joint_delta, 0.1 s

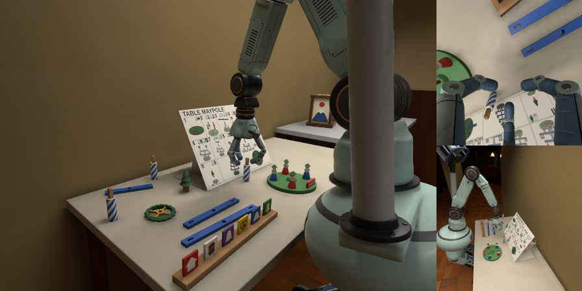R joints 9 15 133 3 23 -41, 315 -54 113, -1 -1 -100, 87 49 -1, 43, tips 0 -29 133, 25 15 133, -25 15 132. Torso joints 224. Base. Camera -171 611 393, 65 -72 -26, -74 -67 2

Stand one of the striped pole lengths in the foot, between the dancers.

R417514466481518599499t500500500i500500500m500500500 B500500500
